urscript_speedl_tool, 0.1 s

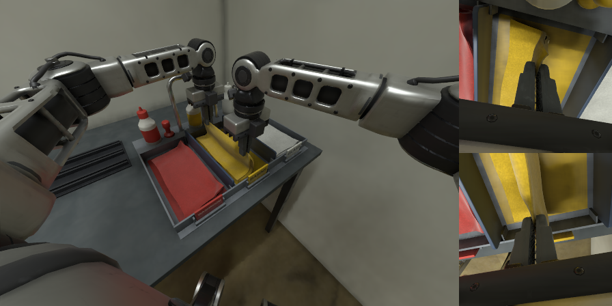R 43 304 327, 0 100 0, 79 0 61, 4. L -76 305 484, 0 100 0, 79 0 61, 4. Base. Head 20 44. Camera 1222, 0 69 72, 100 0 0

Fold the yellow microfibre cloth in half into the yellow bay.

speedl(in_tool([0.000, 0.092, 0.095, 0.00, 0.00, 0.00]), a=5) # right
rq_move(255) # right
speedl(in_tool([-0.003, 0.087, 0.097, 0.00, 0.00, 0.00]), a=5) # left
rq_move(251) # left
set_base([0.000, 0.000, 0.00])
set_head([0.00, 0.00])
